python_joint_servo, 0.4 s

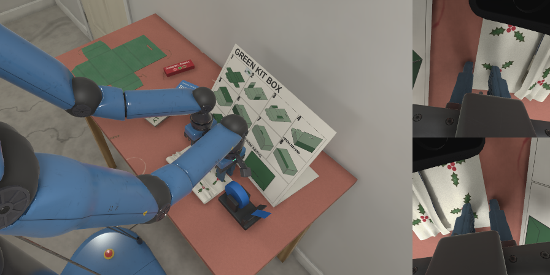R joints -14 21 60 1 -85 -77, 524 -100 16, -7 0 -100, 100 2 -7, 25. L joints -22 25 54 2 -82 -67, 521 29 15, -7 0 -100, -100 -2 7, 25. Torso joints 844. Camera 164 -470 919, 36 46 -81, 79 -61 0
right.servo_j([-0.247, 0.370, 1.050, 0.017, -1.488, -1.346])
right.gripper.move(0.025)
left.servo_j([-0.389, 0.440, 0.936, 0.026, -1.438, -1.163])
left.gripper.move(0.025)
torso.move(0.844)

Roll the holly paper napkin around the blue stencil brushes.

right.servo_j([-0.247, 0.375, 1.030, 0.017, -1.475, -1.347])
left.servo_j([-0.388, 0.444, 0.924, 0.026, -1.431, -1.163])
